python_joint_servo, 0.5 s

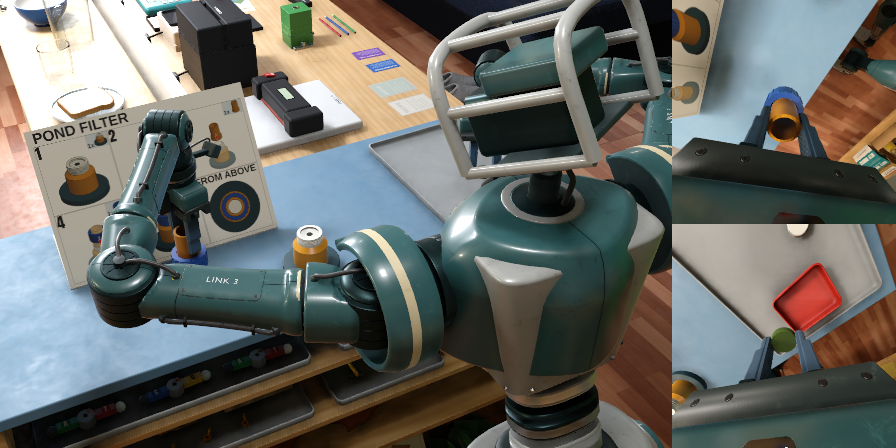R joints 100 48 -101 95 -83 87 -108, 490 -244 125, -1 0 -100, -43 -90 0, 32. L joints 95 64 -84 95 93 -101 137, 465 363 177, -1 0 -100, -96 -27 1, 37. Torso joints 359. Base. Camera -628 575 1002, 73 -33 -60, -42 -91 -3
right.servo_j([1.749, 0.837, -1.757, 1.657, -1.452, 1.513, -1.890])
right.gripper.move(0.032)
left.servo_j([1.659, 1.116, -1.465, 1.653, 1.628, -1.757, 2.393])
left.gripper.move(0.037)
torso.move(0.359)
base.move(0.000, 0.000, 0.000)

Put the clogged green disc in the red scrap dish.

right.servo_j([1.670, 0.966, -1.785, 1.639, -1.521, 1.442, -2.030])
right.gripper.move(0.001)
left.gripper.move(0.000)
